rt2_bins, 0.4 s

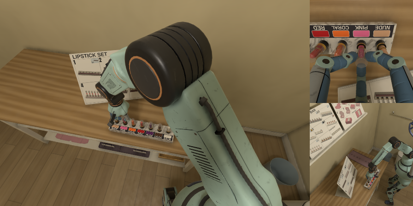R 398 351 99, 4 -1 -100, 70 71 2, 15, tips 0 -16 146, 14 8 146, -13 7 147. Base. Head -3 56. Camera 41 207 746, 56 -3 -83, -5 -100 0

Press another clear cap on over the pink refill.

0 128 128 121 128 128 128 254 128 128 128 128 128 128 128 128 128 128 128 128 128 128
